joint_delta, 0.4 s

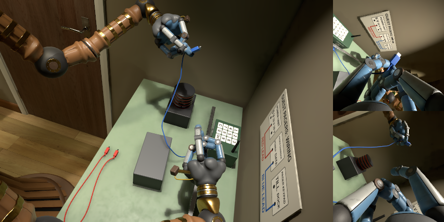R joints 66 30 -59 64 130 -81 -36, 720 -321 245, 43 88 21, 78 -48 40, 0, tips 0 35 114, 22 0 179, 0 -7 140, -22 0 179. L joints -31 37 38 85 58 -97 149, 782 -98 411, 15 -97 -17, 60 -5 79, 0, tips 0 -34 114, 10 2 177, 0 8 140, -10 2 177. Torso joints 509. Base. Camera 317 -643 832, 42 55 -72, 86 -49 13

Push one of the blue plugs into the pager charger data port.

Rt500499507i500500500m500494490r500500500 L488440530583524477489500t500501505i490500494m500506490r511500494 B500500500
